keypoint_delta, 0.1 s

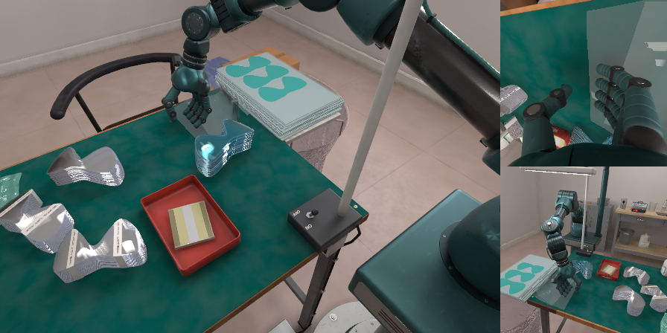R -189 522 701, -30 93 -20, 78 36 51, 36, tips 0 -28 144, 35 26 147, 12 26 147, -12 27 146, -35 26 147. Camera 559, 0 72 70, 100 1 0

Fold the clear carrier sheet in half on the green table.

R509476506506505504514502510t500499500i500500500m500500500r500499500l500499500
